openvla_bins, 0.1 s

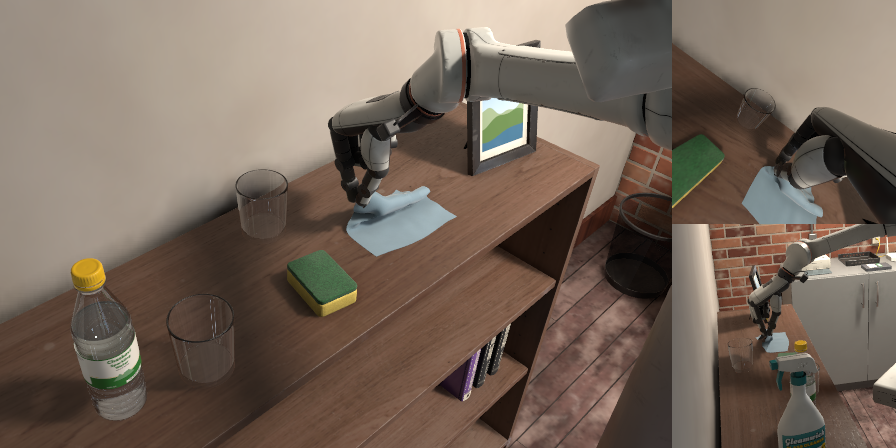R 34 -48 1040, -5 78 63, -70 -48 54, 0, tips 20 58 177, 24 74 179, 9 64 89, -15 61 79, -31 60 72. Camera 1631, 3 -79 -62

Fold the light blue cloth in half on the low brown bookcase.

127 126 128 128 130 131 0 128 128 128 128 128 128 128 128 128 128 128 128 128 128 128
